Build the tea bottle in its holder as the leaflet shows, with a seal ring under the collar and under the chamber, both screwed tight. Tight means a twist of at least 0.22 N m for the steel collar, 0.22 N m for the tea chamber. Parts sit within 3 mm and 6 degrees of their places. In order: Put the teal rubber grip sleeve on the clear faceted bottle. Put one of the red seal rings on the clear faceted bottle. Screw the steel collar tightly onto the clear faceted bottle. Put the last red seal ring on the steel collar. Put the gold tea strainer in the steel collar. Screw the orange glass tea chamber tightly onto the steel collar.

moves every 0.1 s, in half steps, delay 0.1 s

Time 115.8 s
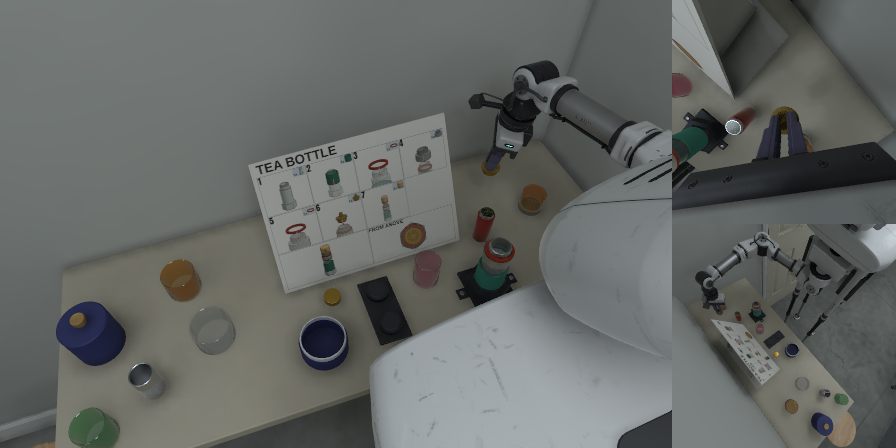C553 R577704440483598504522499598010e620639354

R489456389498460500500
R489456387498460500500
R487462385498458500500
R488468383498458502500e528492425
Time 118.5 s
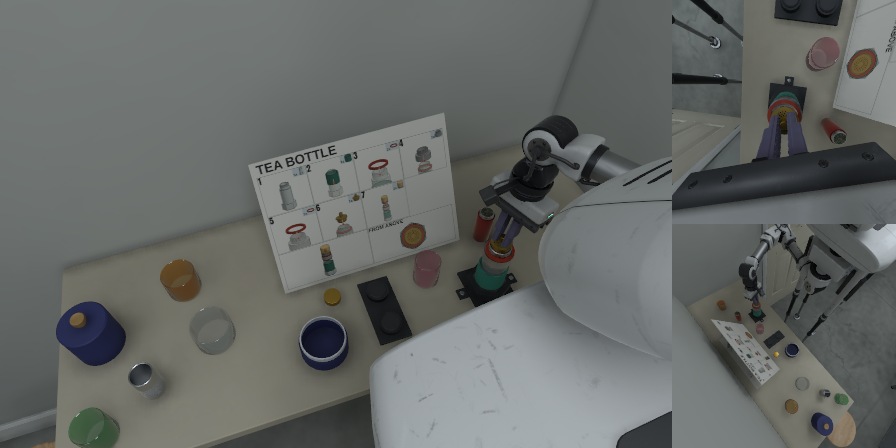C553 R570696385486598489440500580010e635637321

R500508500
hold
hold
hold
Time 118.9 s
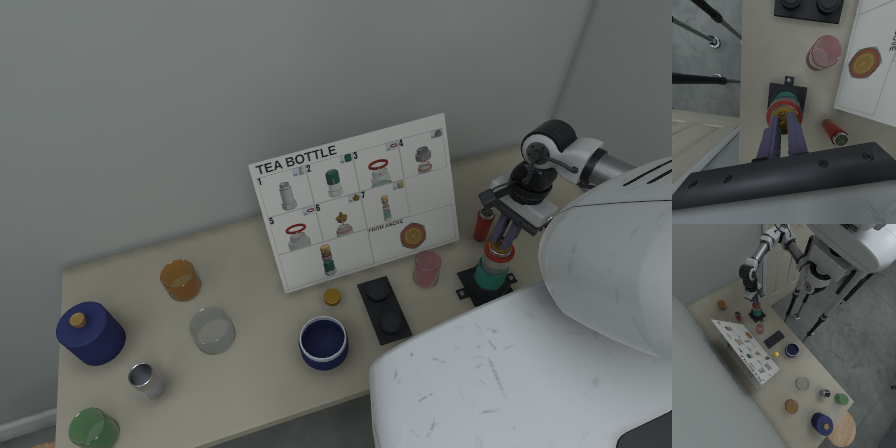C553 R570698385486598489440500580010e635638321

R500500500500500500520
hold
hold
hold
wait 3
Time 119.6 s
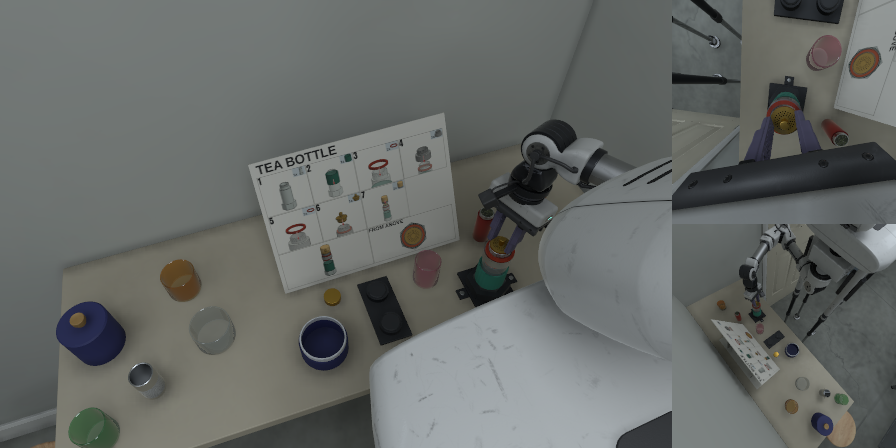C553 R570698385486598489440500580030e635638321

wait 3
R502480500502488496540
R506462506504476494500
R521460531506468494500
R539472558506464494500
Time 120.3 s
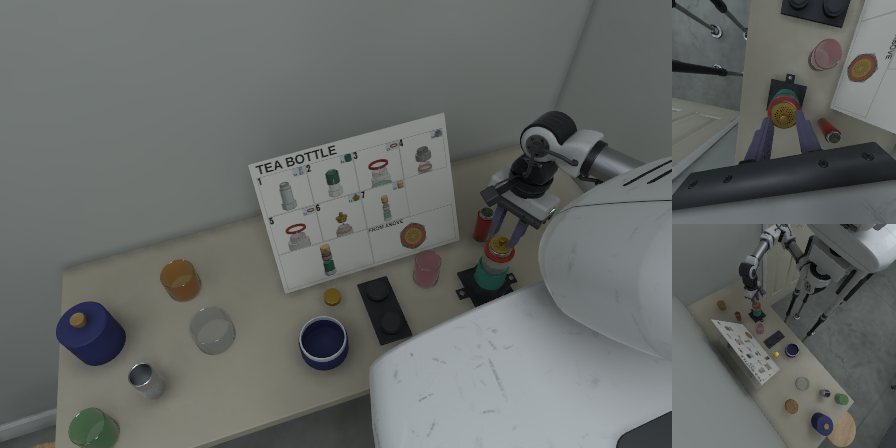C553 R570693386490599490431500572030e635636322

R551490573506460494500
R552506575506460494500
R552518577506460496500
R552524579508460496500
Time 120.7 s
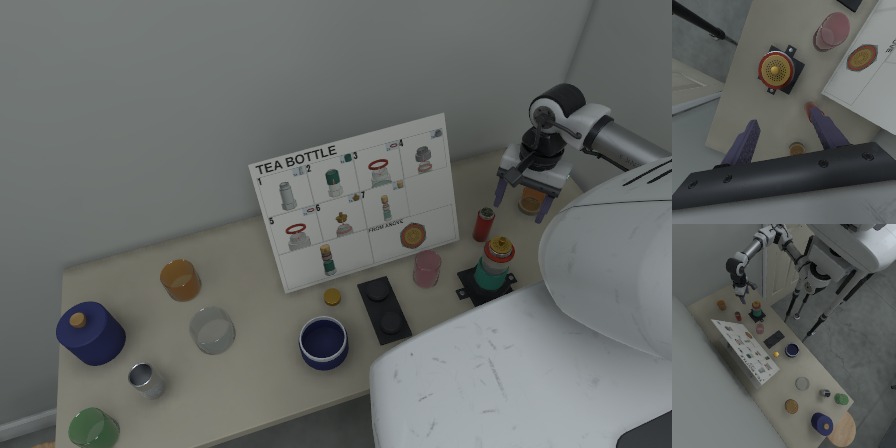C553 R581692400496600492414500551070e633636328

R550532579508460496500
R550536579510460496500
R550542580510460496500
R550544580510460496500
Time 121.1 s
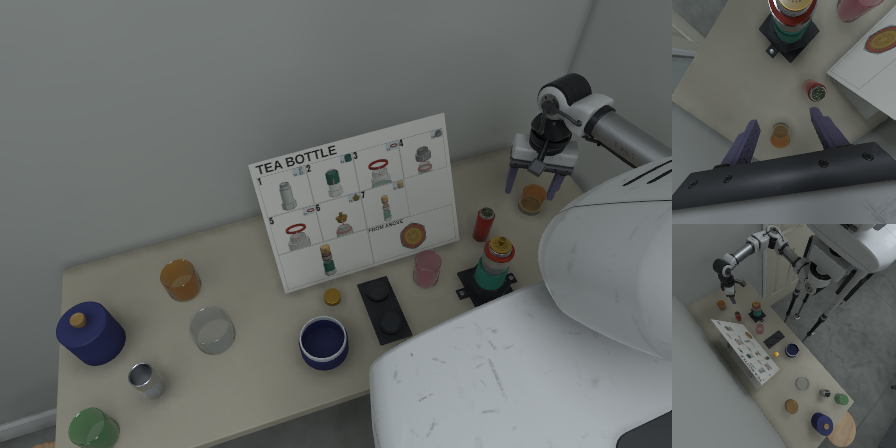C553 R591698417499600497403500524070e631642336

R548548576506460498500
R549552570502458498500
R543556566502458500500
R535558558502460500500
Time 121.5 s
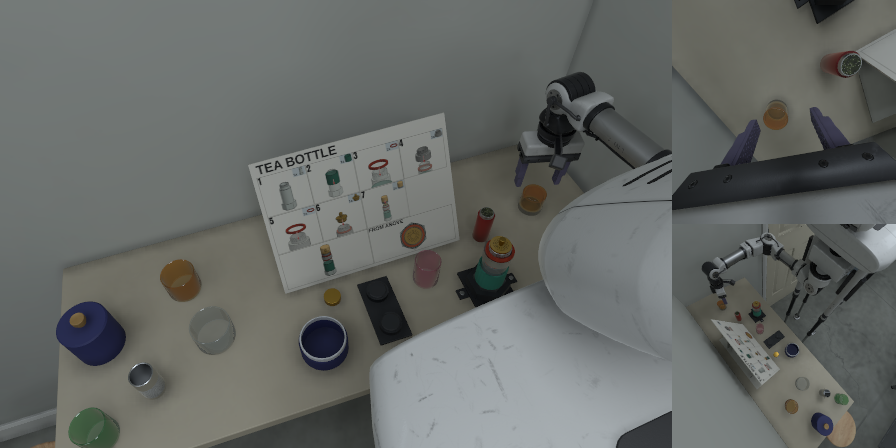C553 R601708432500600499400500494070e628648345

R528554543502466498500
R519548527502472498500
R507538514502482500500
R502528506
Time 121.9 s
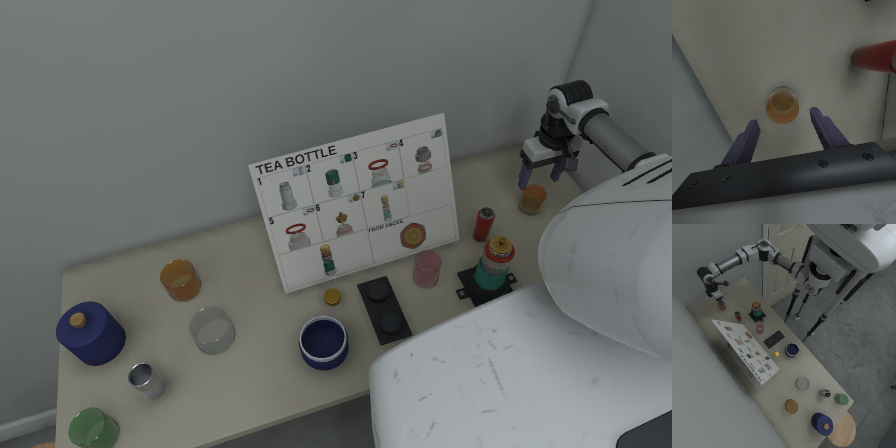C553 R606719440500600500404500471070e624654351

R500516502
R500510500
hold
hold
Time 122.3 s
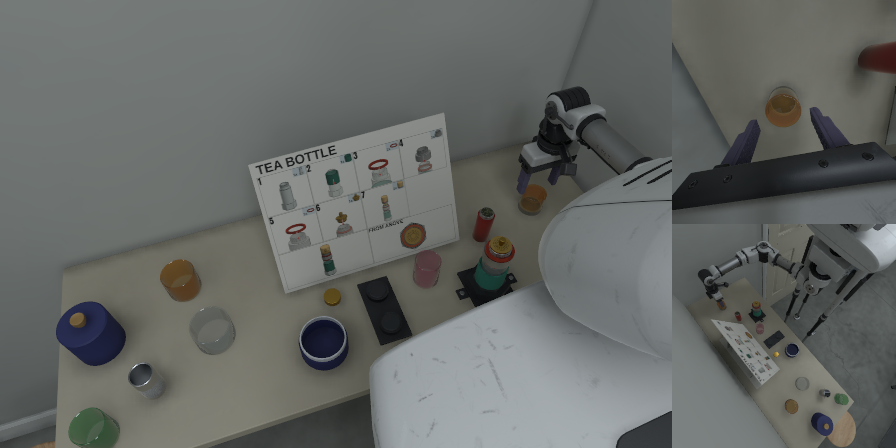C553 R606722440500600500405500470070e624656352

hold
R500512494
R500528492
R502544492
R502548496
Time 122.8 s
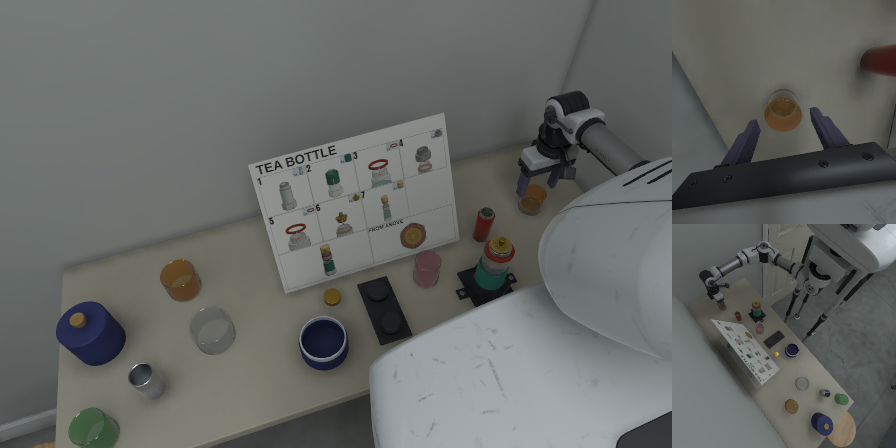C553 R606725439500600500405500470070e625658351

R502544498
R500532500
R500516498
hold
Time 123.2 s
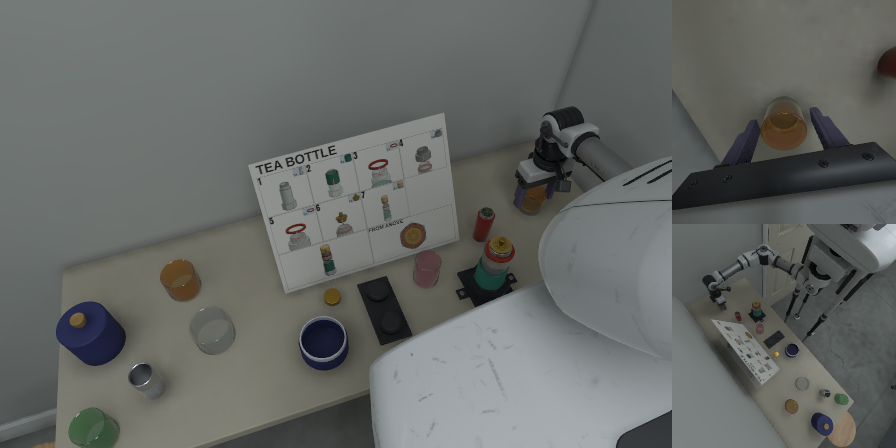C553 R606733439500600500405500470070e624662351

hold
R500500500500500500473
hold
hold
hold
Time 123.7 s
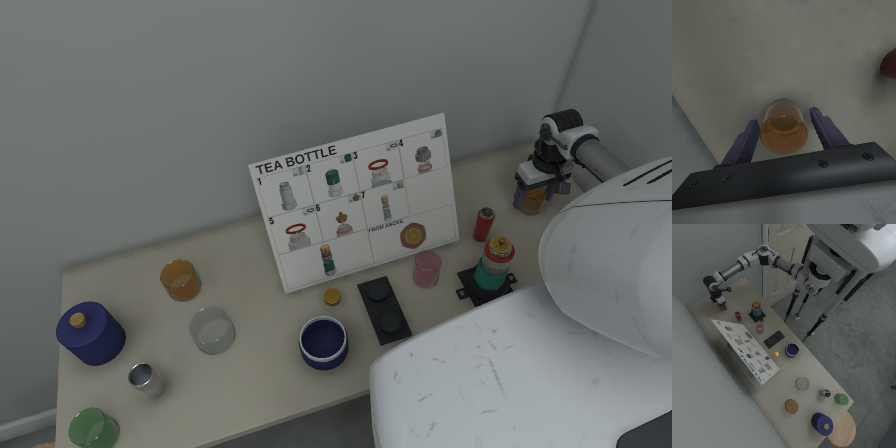C553 R606734439500600500405500470070e624662351

hold
hold
hold
R500488500
R500474500
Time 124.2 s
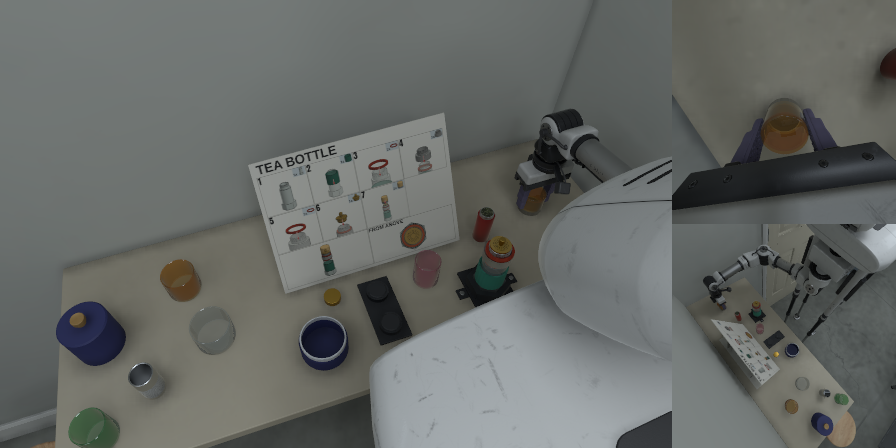C553 R606734439500600500405500470053e624662351

R500460502e502486498
R498454502
R498466502
R500486500
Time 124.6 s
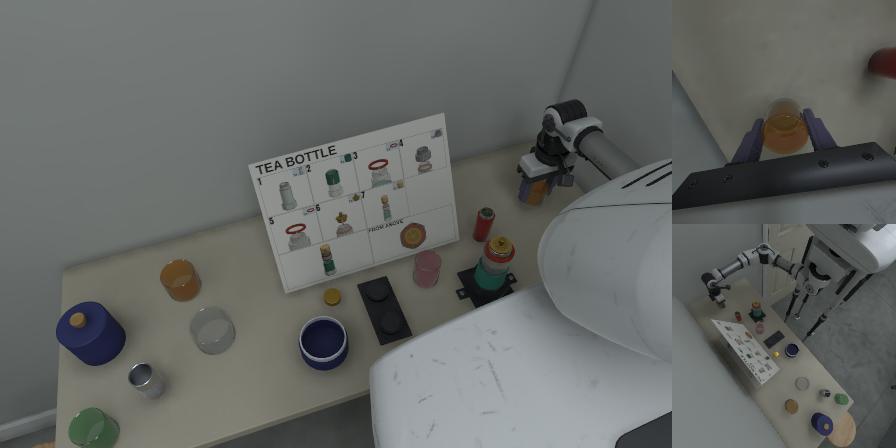C553 R606727439500600500405500470053e625659350

hold
hold
R496480494500490500500
R489456485500476500500
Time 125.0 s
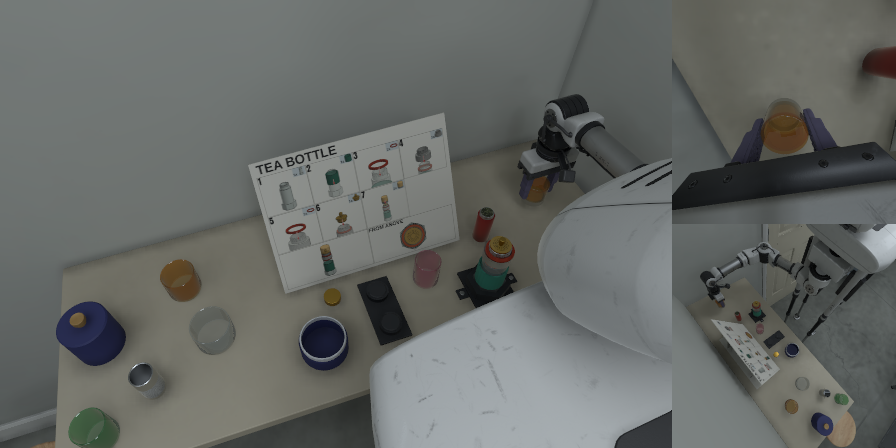C553 R606725439500600500405500470053e625658351

R477436469500466500500
R468428454500462500500
R463424444500462500500
R459424438498460500500
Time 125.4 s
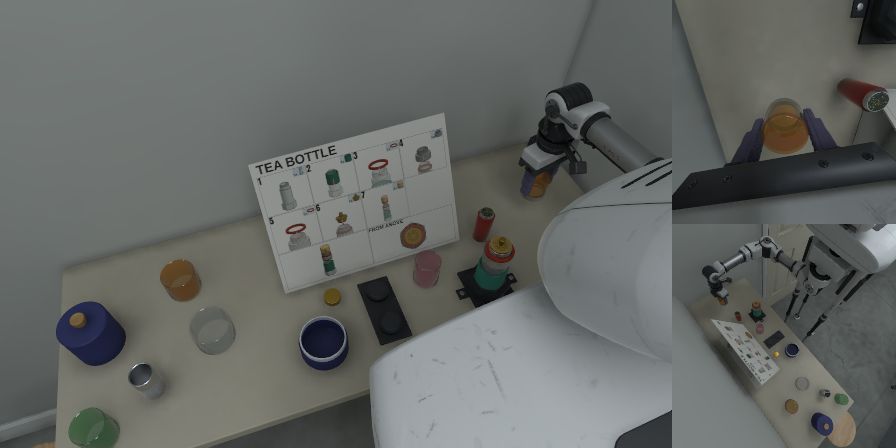C553 R602714433500600501413501451053e628652346

R457430436498460500500
R459436438498460500500
R459438434498460502500
R457438430498458502500
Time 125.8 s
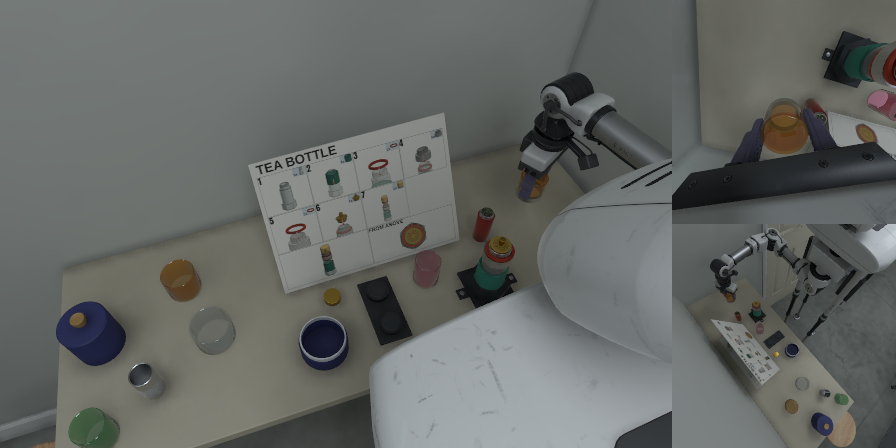C553 R592697419501600501433501425053e631644338

R455442430498458500500e512482465
R451446428498460500500
R448454425498460502500
R448464423500460502500
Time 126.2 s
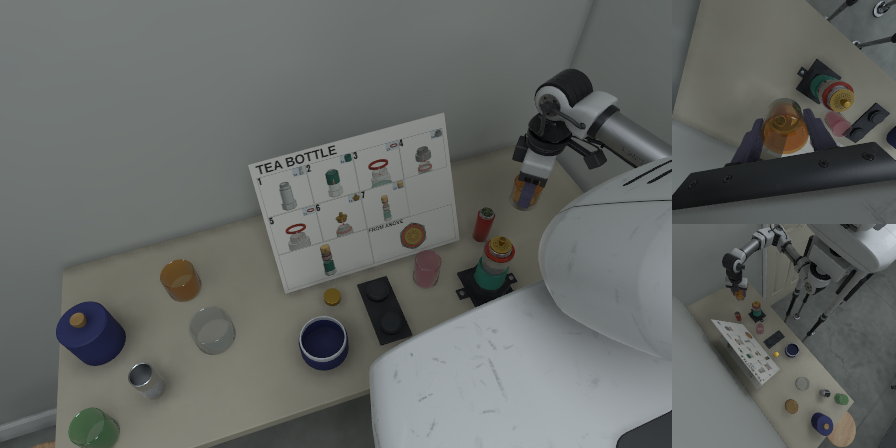C553 R583686404501600500458501409053e633640330

R446474419500460500500
R448488421498460500500
R459516440498460500500
R476540463498460502500
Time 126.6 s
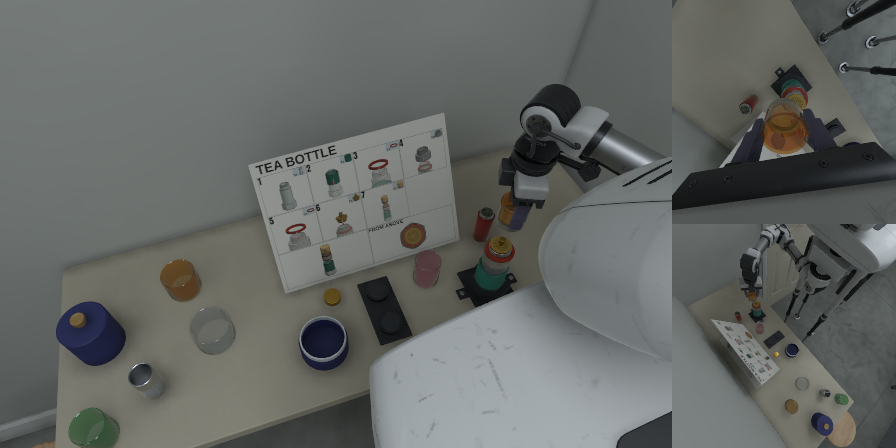C553 R573681389501600501482501402053e634638324

R491548484498464502500
R498540494500472500500
R498526498500484500500
R500516498
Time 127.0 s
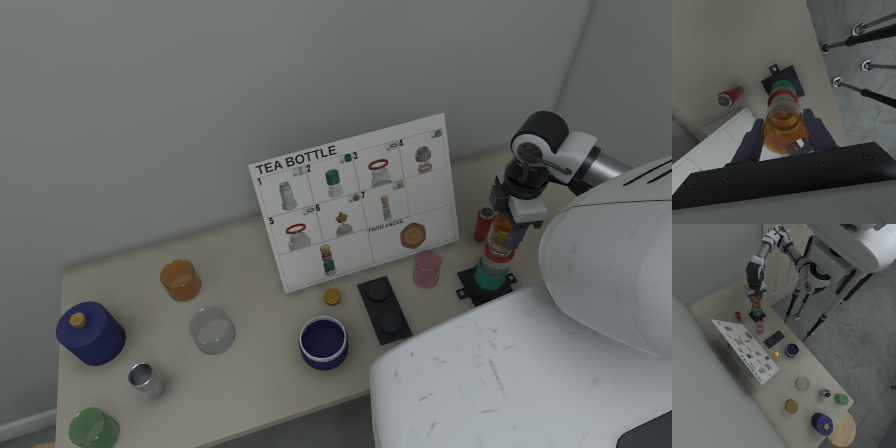C553 R570691384500600500509500400053e636645324

R500508502500498500500
R502504502
hold
hold
R500500500
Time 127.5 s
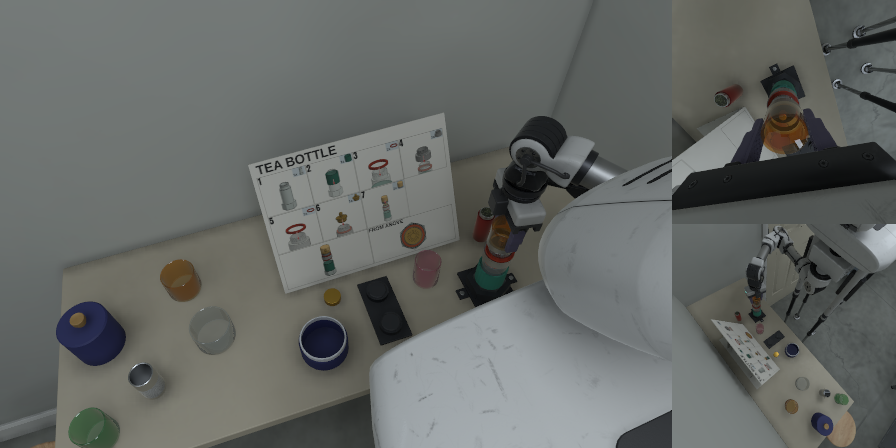C553 R570692384500600500511500401053e636646324

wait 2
R502500502
R502502502
R502504502
R500506500
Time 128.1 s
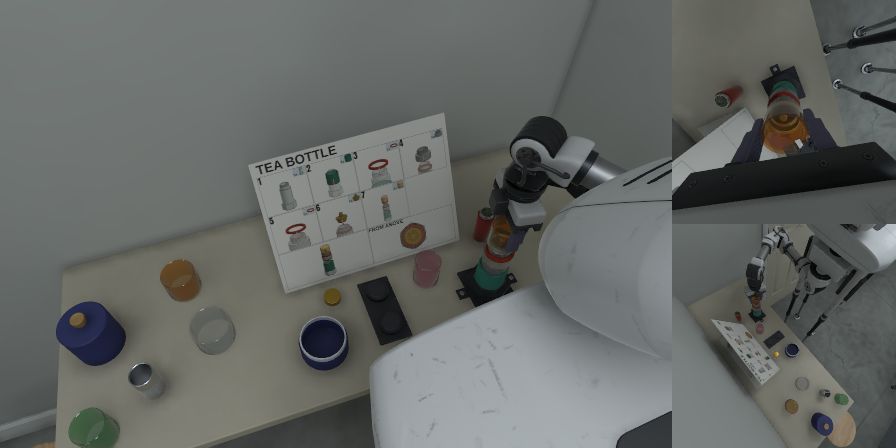C553 R571693385500600500510500401053e636646324

R500510500
R500514500
R502514500
R502512500
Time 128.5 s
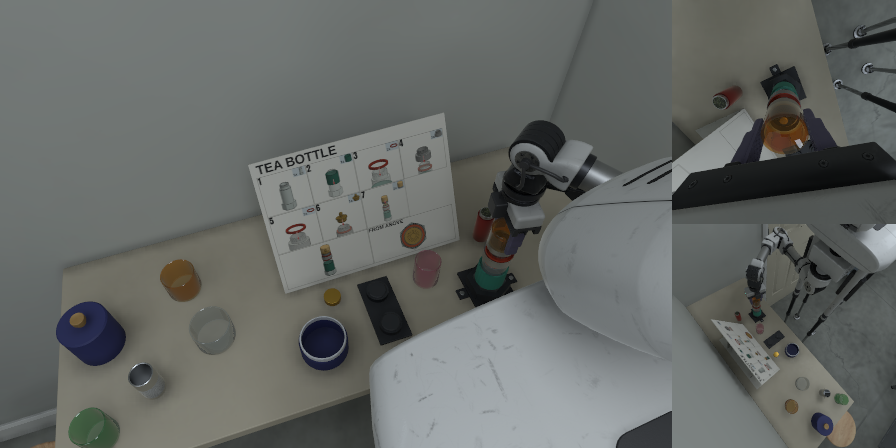C553 R571695385500600500510500401053e636647323

R500508500
hold
hold
R500506498500546500500
R500506498500592500500
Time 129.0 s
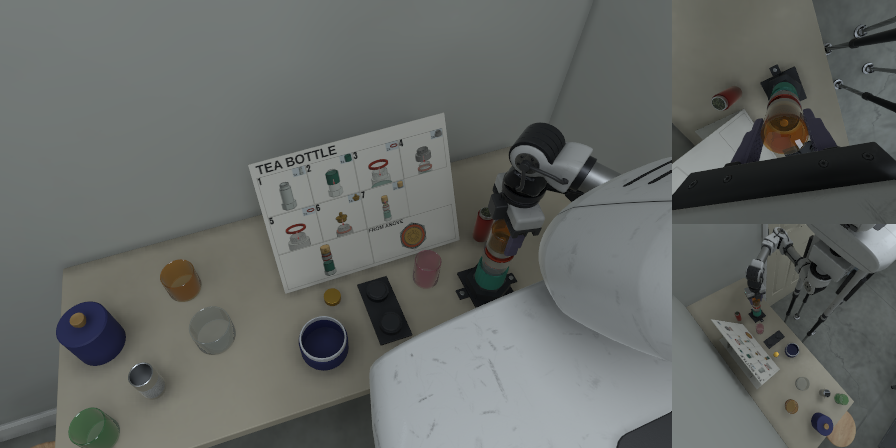C553 R571696385500600500510500401053e636648323

R498506496500612500500
R498504498500614500500
R498504498500616500500
R498506498500616500500
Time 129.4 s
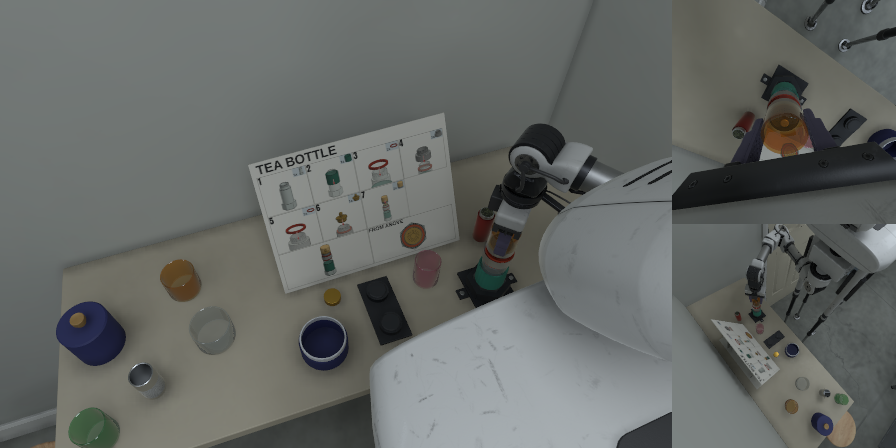C553 R571696385500600500443500418053e636643322

R498506498500614500500
R500506498500614500500e496476494
R500506500500616500500
R500506500500616500500
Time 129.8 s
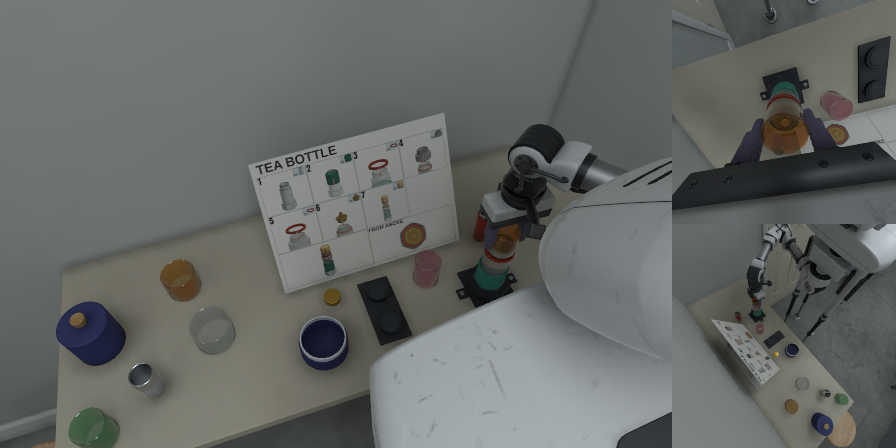C553 R570696384500600500403500475053e635637321

R500504500500616500500
R500504500500616498500
R500504502500616498500
R500504502500614498500e492476502
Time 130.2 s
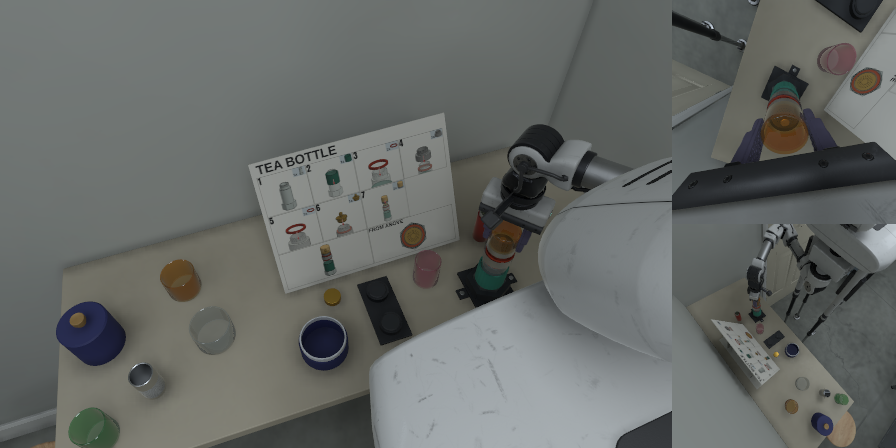C553 R570696384500600500422500563053e633630320

R502504502500614500500e500504504
R502504502500616500500
R502506502500616498500e492478500
R502506502500608498515
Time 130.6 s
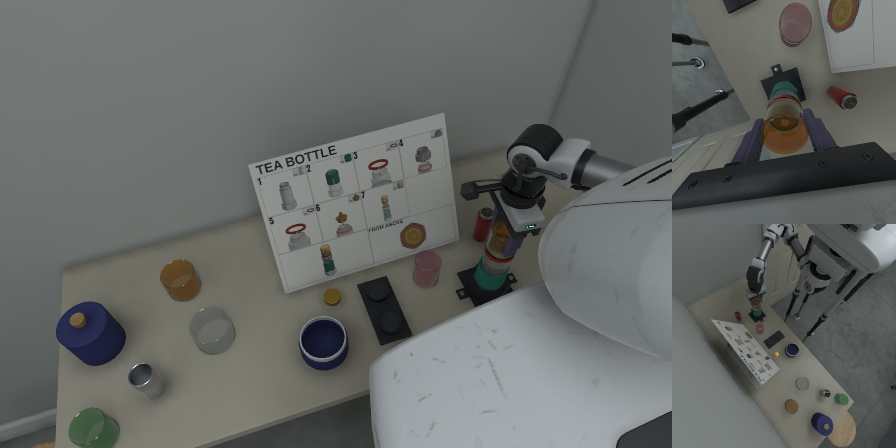C553 R570696385499600500492500600053e632627320

R502506500500570498512
hold
R502506500500506500500
hold
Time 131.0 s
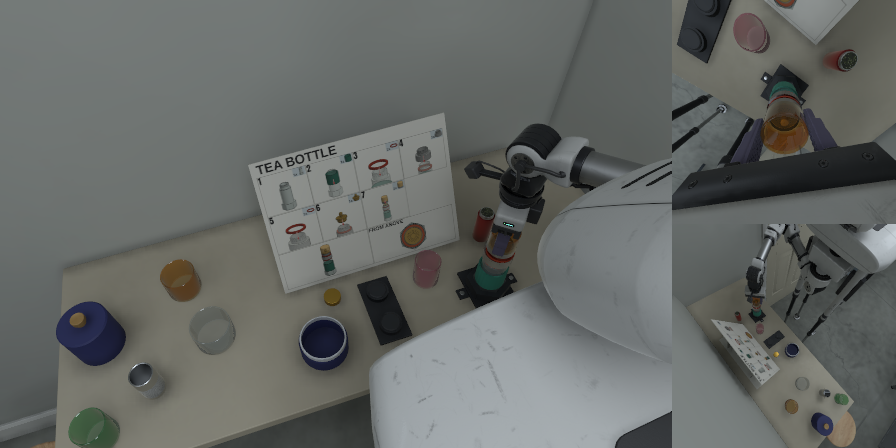C553 R570696385500600500542500591053e631622320

hold
R500498500500492498500
R500498500500454498500
R500500498500412500500
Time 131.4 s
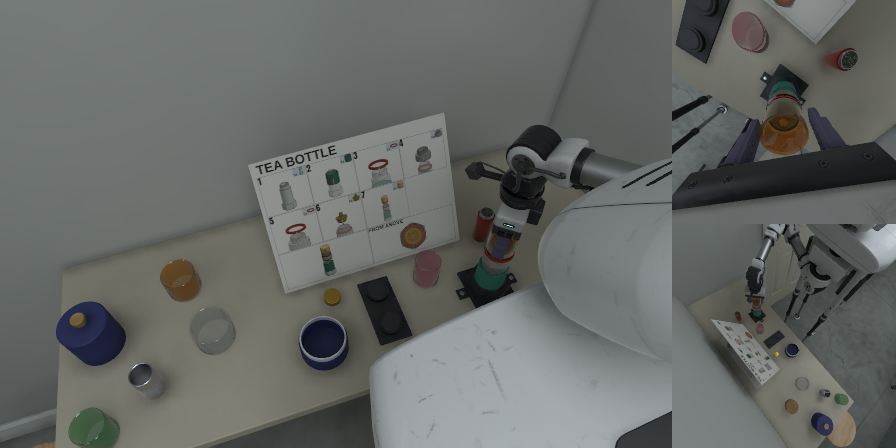C553 R570697385500600500541500591065e631623320

R500502498500388500500
R502500498500384500500
R500500500500384500500e512542507
R500500500500384500500
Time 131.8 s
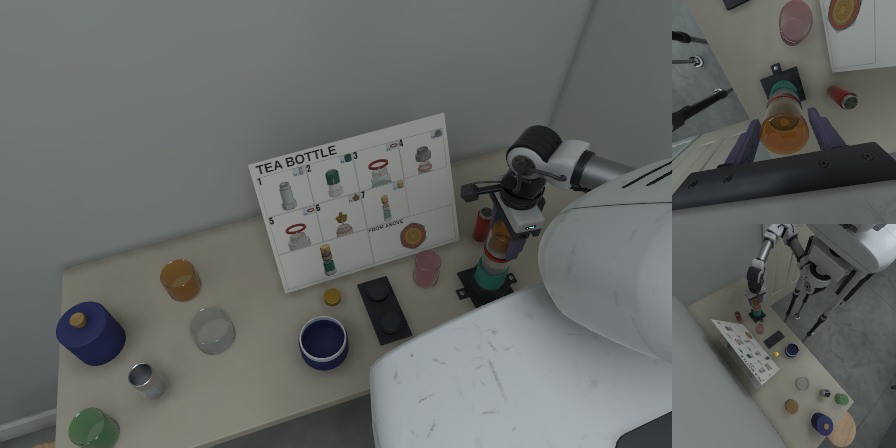C553 R570697385500600500471500596065e633629320

R500500500500384500500
R500500500500384498500
R500500500500384498500
R500500500500384500500
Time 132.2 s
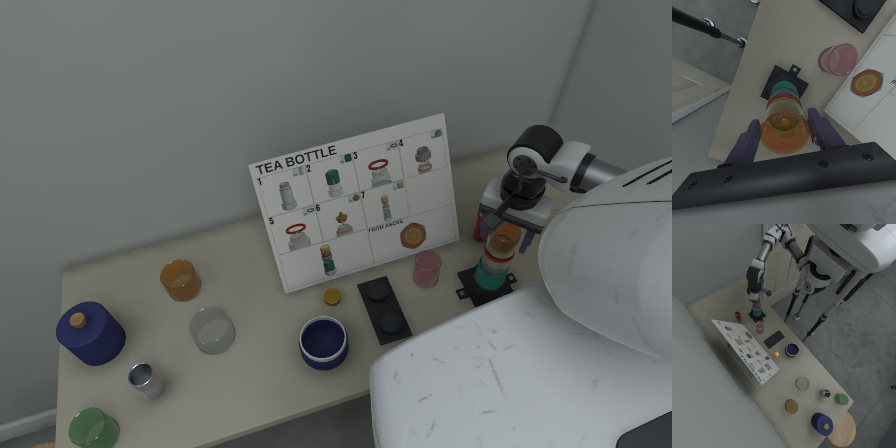C553 R570697385500600500410500543065e635637321

R500498500500384500500e504536508
R500498500500384500500
R500500500500384500500
R500502500500384500500
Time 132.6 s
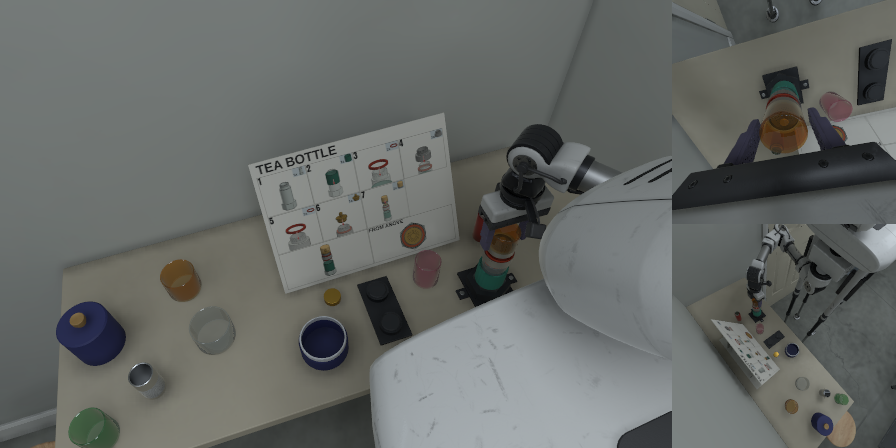C553 R570696385500600500404500472065e636643323

R500500500500384500500
R500500502500384500500
R502500502500384498500
R500500502500384498500e500504504
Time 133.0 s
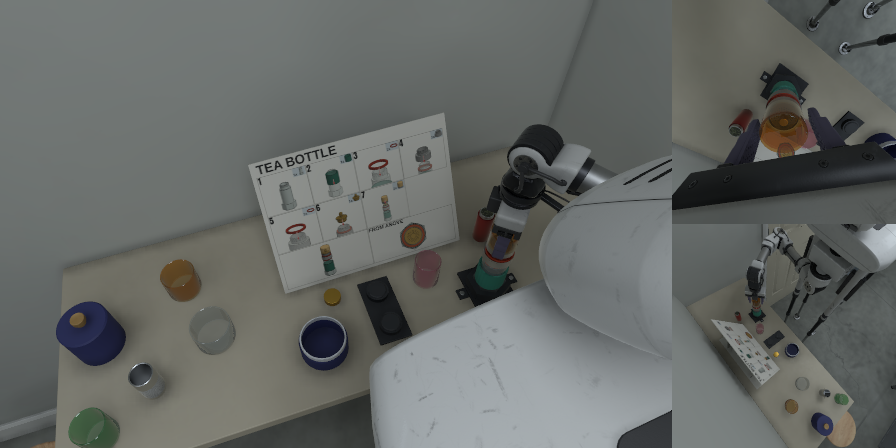C553 R570696385500600500456500410065e636649324

R500500500498384500500e500490500
R500500498498386500500
R500500500500386500500
R500500500500384500500e500512502
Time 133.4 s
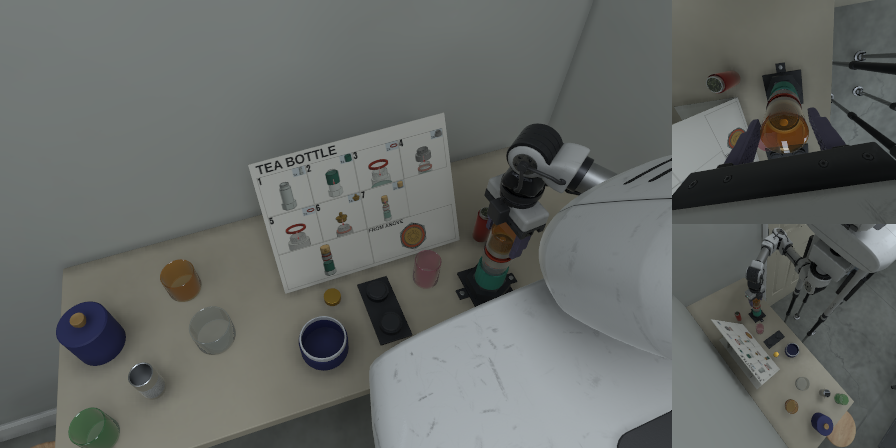C553 R570696385500600500547500411065e636649324

R502500500500384500500e500486494
R502500500500384500500
R502498500500384500500
R500500500500392500500
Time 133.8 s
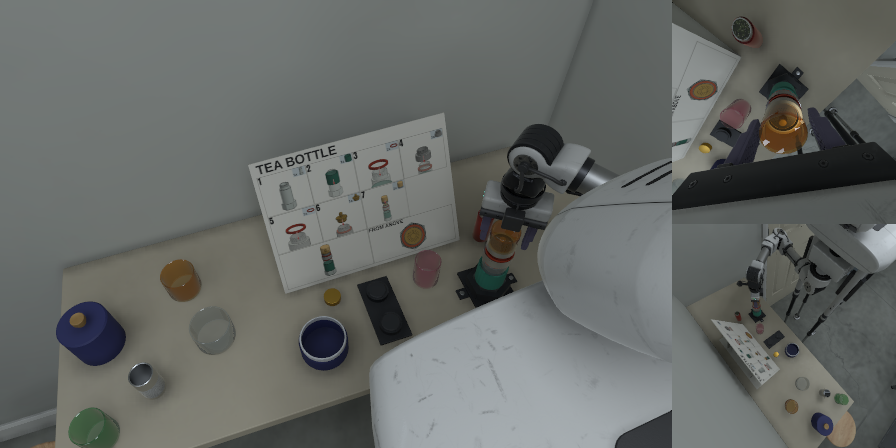C553 R571696385500600500597500475065e636649324

R502500500500430500500
R500500500500472500500
hold
R500500500500500498478
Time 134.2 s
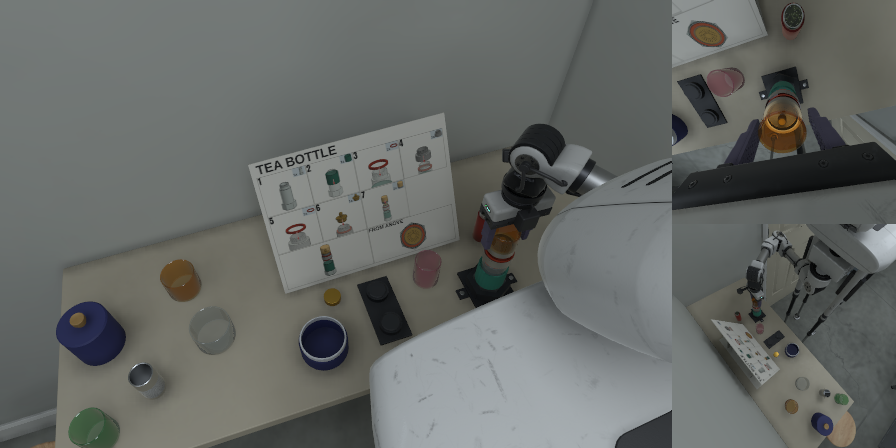C553 R571696385500600500596500527065e636653324

hold
hold
hold
hold
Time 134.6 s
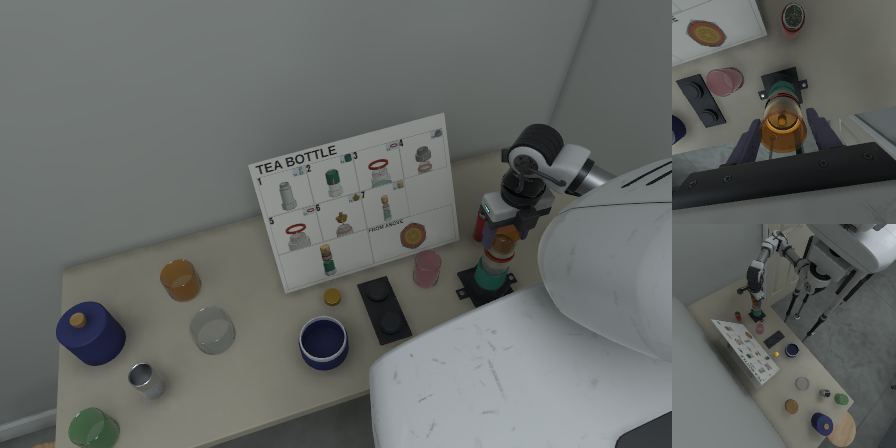C553 R571696385500600500596500527054e636652324

hold
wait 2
R500502498500548500500
R500502498500594500500
R500502498500614500500
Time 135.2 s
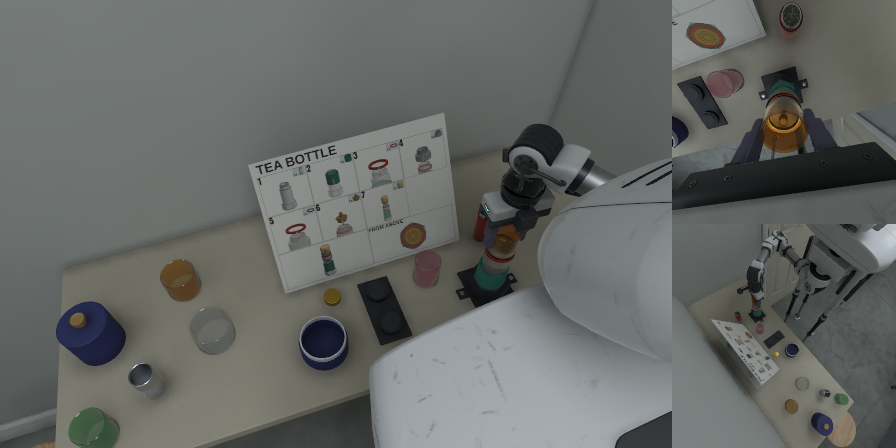C553 R571696385500600500599500515053e636652324

R500502498500614502500
R502502500500616502500
R500504500500616500500
R500504500500616500500
